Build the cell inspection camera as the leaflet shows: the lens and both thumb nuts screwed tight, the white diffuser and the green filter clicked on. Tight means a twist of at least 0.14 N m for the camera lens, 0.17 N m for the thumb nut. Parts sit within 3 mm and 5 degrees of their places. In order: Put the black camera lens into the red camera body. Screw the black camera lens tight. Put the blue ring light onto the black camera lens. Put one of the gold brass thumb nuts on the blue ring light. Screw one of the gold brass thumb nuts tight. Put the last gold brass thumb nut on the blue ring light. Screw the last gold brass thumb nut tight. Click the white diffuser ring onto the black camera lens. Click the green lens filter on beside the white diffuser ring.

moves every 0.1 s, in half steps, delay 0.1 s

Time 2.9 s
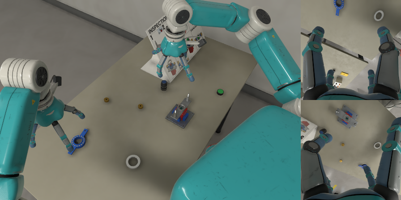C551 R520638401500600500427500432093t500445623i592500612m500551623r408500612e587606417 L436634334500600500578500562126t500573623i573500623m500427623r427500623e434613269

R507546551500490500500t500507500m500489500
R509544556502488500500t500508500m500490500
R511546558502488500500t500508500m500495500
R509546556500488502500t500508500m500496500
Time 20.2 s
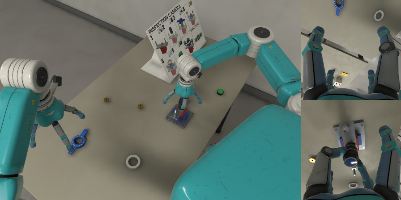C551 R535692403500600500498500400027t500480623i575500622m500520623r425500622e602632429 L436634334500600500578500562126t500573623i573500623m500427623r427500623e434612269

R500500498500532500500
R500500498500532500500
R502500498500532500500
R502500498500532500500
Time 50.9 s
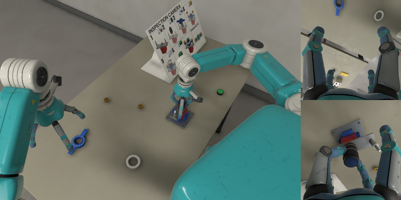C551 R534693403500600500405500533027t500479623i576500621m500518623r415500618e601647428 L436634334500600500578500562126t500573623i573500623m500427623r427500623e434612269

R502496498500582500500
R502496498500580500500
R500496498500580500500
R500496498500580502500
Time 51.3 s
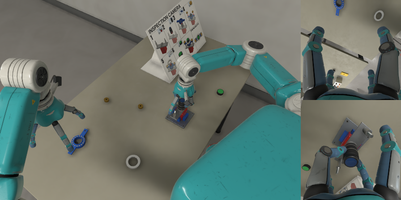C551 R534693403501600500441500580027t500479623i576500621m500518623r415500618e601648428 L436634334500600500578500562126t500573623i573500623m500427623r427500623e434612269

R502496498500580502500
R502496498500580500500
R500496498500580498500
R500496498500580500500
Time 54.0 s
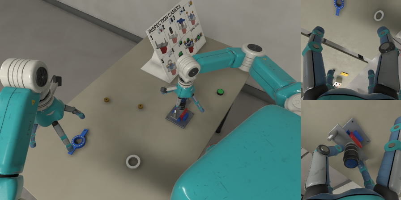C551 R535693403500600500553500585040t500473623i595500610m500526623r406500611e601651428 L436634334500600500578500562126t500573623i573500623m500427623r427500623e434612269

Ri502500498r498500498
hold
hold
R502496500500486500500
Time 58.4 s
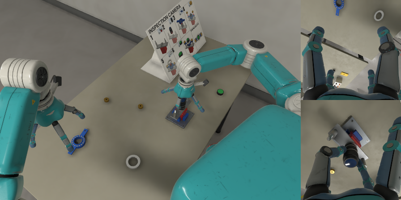C551 R534693403499600500447500415030t500478624i594500611m500521624r404500608e602647428 L436634334500600500578500562126t500573623i573500623m500427623r427500623e434612269

Rt500505498i502500498m500494497r501500501
Rt500510496i499500500m500488494r505500504
Rt500514494i497500503m500484491
Ri495500504r505500504
Ri495500503m500484492r505500504
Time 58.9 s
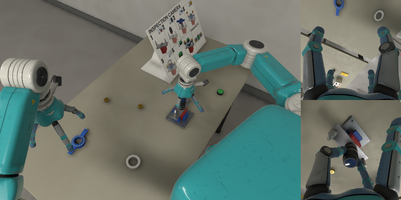C551 R534693403499600500447500415027t500479623i590500614m500519623r408500612e602647428 L436634334500600500578500562126t500573623i573500623m500427623r427500623e434612269

Ri496500503r505500504
Ri496500503r506500504
Ri495500503r506500504
Ri497500502r506500504
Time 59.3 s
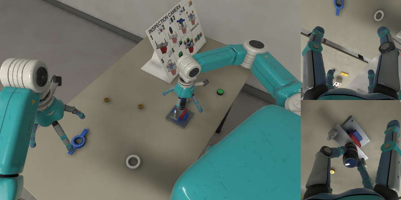C551 R534693403499600500447500415027t500479623i585500617m500519623r414500616e602647428 L436634334500600500578500562126t500573623i573500623m500427623r427500623e434612269

Rr506500503
Ri498500501r506500503
Ri499500501
Rr505500502
hold
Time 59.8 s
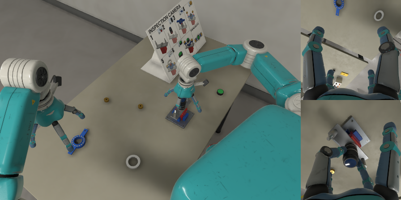C551 R534693403499600500447500415027t500479623i583500619m500519623r421500620e602647428 L436634334500600500578500562126t500573623i573500623m500427623r427500623e434612269

Ri501500499
hold
hold
R500496500500518500500
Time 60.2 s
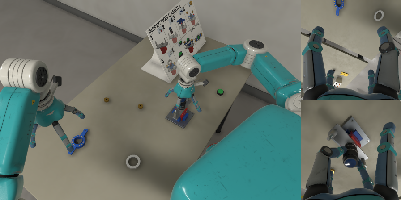C551 R534693403499600500447500415027t500479623i581500620m500519623r424500621e602647428 L436634334500600500578500562126t500573623i573500623m500427623r427500623e434612269

R500496498500550500500
R500496498500572500500
R500496498500580500500
R500496498500580500500
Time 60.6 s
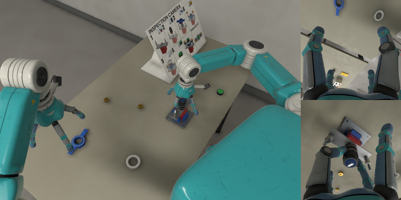C551 R534693403500600500419500441027t500479623i580500621m500519623r424500621e602648428 L436634334500600500578500562126t500573623i573500623m500427623r427500623e434612269

R502496498500580500500
R502496498500580500500
R500496498500580500500
R500496498500580500500
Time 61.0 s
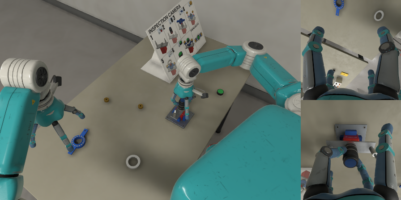C551 R534693403500600501400500497027t500479623i580500621m500519623r424500621e601649428 L436634334500600500578500562126t500573623i573500623m500427623r427500623e434612269

R500496498500580500500
R500496498500580500500
R500496498500580500500
R502496498500580500500
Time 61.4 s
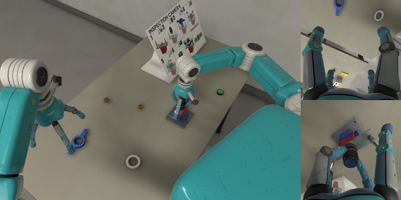C551 R534693403501600500415500553027t500479623i580500621m500519623r424500621e601650428 L436634334500600500578500562126t500573623i573500623m500427623r427500623e434612269

R502496498500582500500
R502496498500582500500
R500496498500580500500
R500496498502580500500
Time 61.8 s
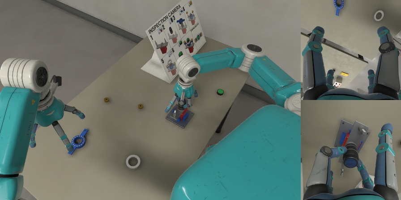C551 R535693403501600500461500592027t500479623i580500621m500519623r424500621e601652427 L436634334500600500578500562126t500573623i573500623m500427623r427500623e434612269

R500496498502580500500
R500496498500580502500
R502496498500580502500
R502496498500580500500
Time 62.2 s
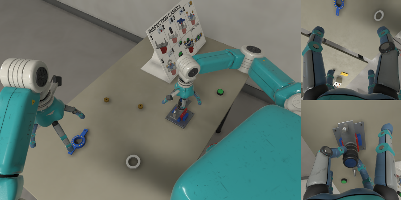C551 R535693403500600500519500598027t500479623i580500621m500519623r424500621e601654427 L436634334500600500578500562126t500573623i573500623m500427623r427500623e434612269

R500496498500562500500
R500496498500530500500
R500496498500508500500
hold
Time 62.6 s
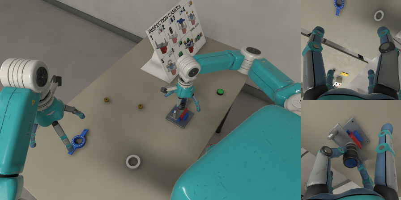C551 R535693403500600500552500585027t500479623i580500621m500519623r424500621e601655427 L436634334500600500578500562126t500573623i573500623m500427623r427500623e434612269

hold
Rt500506498i503500499m500491497
Rt500500499i501500500m500499500
Rt500498500m500501500
Rt500497500m500502500
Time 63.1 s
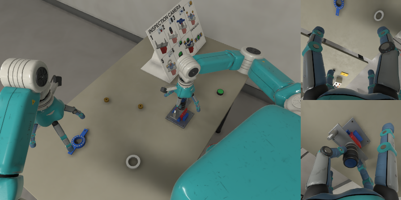C551 R535693403501600500552500585029t500478623i581500620m500520624r424500621e601654427 L436634334500600500578500562126t500573623i573500623m500427623r427500623e434612269

Rt500496500m500503499
R502498498i505500497m500505499r494500497
Ri511500493m500505499r487500493
Rt500499500i509500494
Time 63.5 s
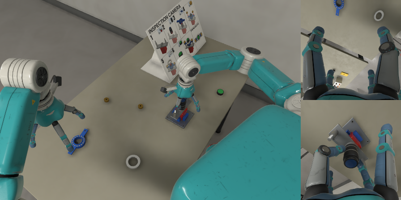C551 R535693403500600500552500585037t500475623i581500620m500524623r422500620e601655427 L436634334500600500578500562126t500573623i573500623m500427623r427500623e434612269

Ri510500492m500502500r486500491
Ri506500495r490500493
Ri506500496r493500494
Ri505500496r496500497
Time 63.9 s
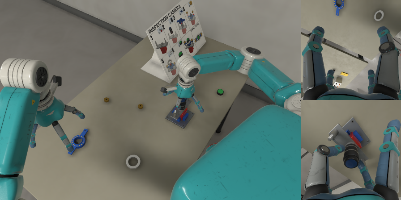C551 R535693403500600500552500585040t500474623i588500615m500527623r406500611e601655427 L436634334500600500578500562126t500573623i573500623m500427623r427500623e434612269

Ri504500497
Ri505500496
Ri504500496
hold
Ri502500498
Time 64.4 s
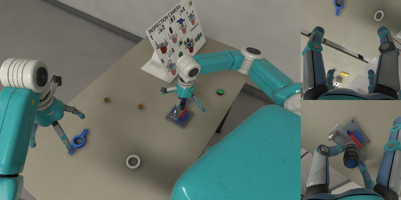C551 R535693403501600500552500585040t500474623i594500610m500527623r404500609e601655427 L436634334500600500578500562126t500573623i573500623m500427623r427500623e434612269

Ri503500497
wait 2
R500496498500486500500
R500496500500462500500
R500496500500444500500
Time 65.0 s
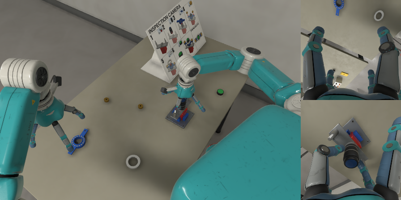C551 R535693403501600500545500589040t500474623i593500611m500527623r404500609e601654427 L436634334500600500578500562126t500573623i573500623m500427623r427500623e434612269

R500496498500438500500
R500496498500438500500
R500496498500438500500
R500496498500438500500
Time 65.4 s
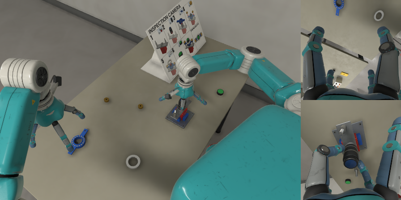C551 R534693403501600500502500600040t500474623i593500611m500527623r404500609e601653427 L436634334500600500578500562126t500573623i573500623m500427623r427500623e434612269

R502496498500438500500
R502496498500438500500
R502498498500438500500
R502498498500438500500
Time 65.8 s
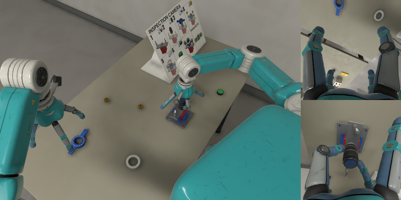C551 R534693403501600500457500590040t500474623i593500611m500527623r404500609e601652427 L436634334500600500578500562126t500573623i573500623m500427623r427500623e434612269

R500496500500438502500
R500494500500438502500
R502496498502438500500
R502496498502438500500
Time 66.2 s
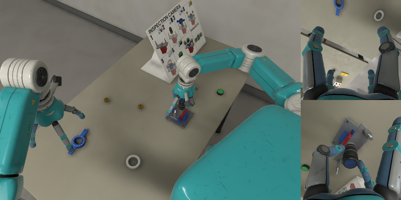C551 R534693403500600500421500561040t500474623i593500611m500527623r404500609e601651428 L436634334500600500578500562126t500573623i573500623m500427623r427500623e434612269

R500496498500438500500
R500496498500438500500
R500496500500438500500
R502496500500438500500
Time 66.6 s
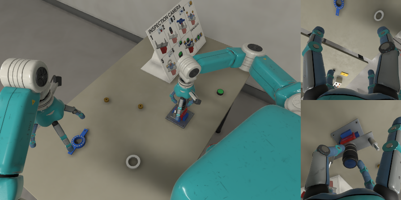C551 R534693403499600501402499519040t500474623i593500611m500527623r404500609e602651428 L436634334500600500578500562126t500573623i573500623m500427623r427500623e434612269

R502498498500438500500
R500498498500438500500
R500496498500438500500
R502496498502438500500
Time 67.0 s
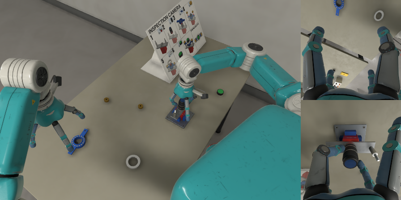C551 R534693403499600500404499473040t500474623i593500611m500527623r404500609e602650428 L436634334500600500578500562126t500573623i573500623m500427623r427500623e434612269

R502496498502438500500
R502496498500438500500
R500496500500438500500
R500496500500438500500
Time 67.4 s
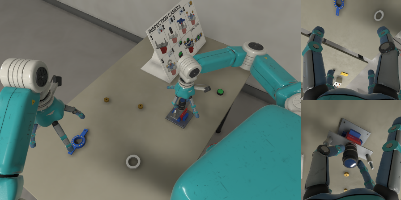C551 R535693402499600500426499433040t500474623i593500611m500527623r404500609e602649428 L436634334500600500578500562126t500573623i573500623m500427623r427500623e434612269

R500496498500452500500
R502496498500476500500
hold
hold
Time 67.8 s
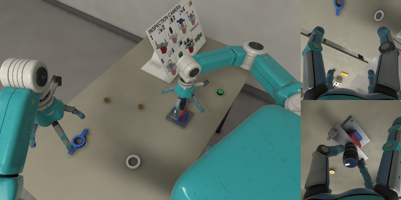C551 R535693403499600500448499415040t500474623i593500611m500527623r404500609e602649428 L436634334500600500578500562126t500573623i573500623m500427623r427500623e434612269

hold
R500496498
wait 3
Rt500504500i503500497m500496500
hold
Rt500504500
